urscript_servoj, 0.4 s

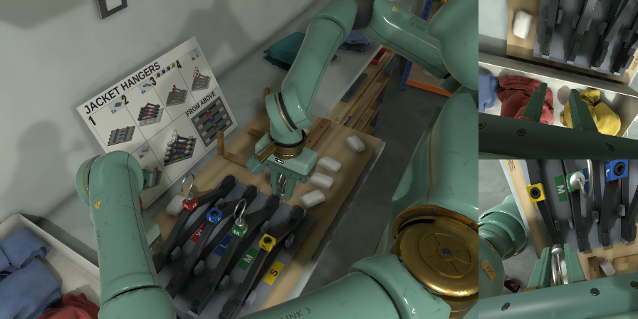R joints 120 0 -104 103 133 -87 33, 364 63 183, 0 -1 -100, 100 -1 0, 19. L joints 101 60 -89 97 128 -113 -15, 506 348 179, 0 0 -100, -100 -1 0, 34. Torso joints 289. Base. Camera 132 580 807, 40 -60 -69, -84 -54 -1
servoj([2.0948, -0.0018, -1.8231, 1.7935, 2.3298, -1.5111, 0.5788]) # right
rq_move(210) # right
servoj([1.7625, 1.0526, -1.5451, 1.7017, 2.2385, -1.9780, -0.2645]) # left
rq_move(175) # left
set_torso([0.289])
set_base([0.000, 0.000, 0.0000])

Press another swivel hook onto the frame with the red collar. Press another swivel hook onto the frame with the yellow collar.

servoj([2.0692, -0.2359, -1.8013, 1.5597, 2.3623, -1.5218, 0.5996]) # right
rq_move(255) # right
